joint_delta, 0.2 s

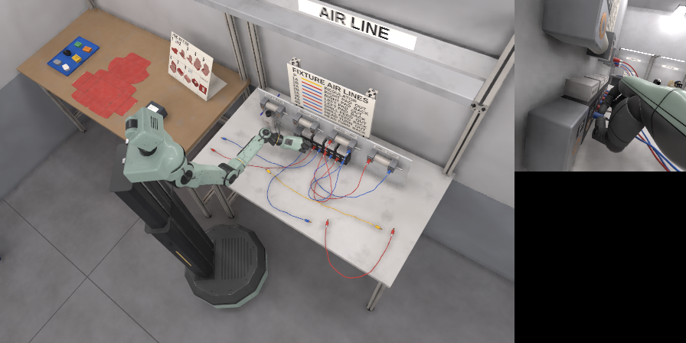R joints -52 25 60 -70 -68 113, 647 403 49, 61 10 -78, 69 -55 47, 0, tips 22 43 128, 25 68 132, 8 54 76, -13 51 68. Torso joints 745. Base. Camera 608 -827 1925, -12 50 -86, 99 -2 -15

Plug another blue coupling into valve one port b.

R499496506500500498500t500500499i500499500m500500500r500500500 B500500500
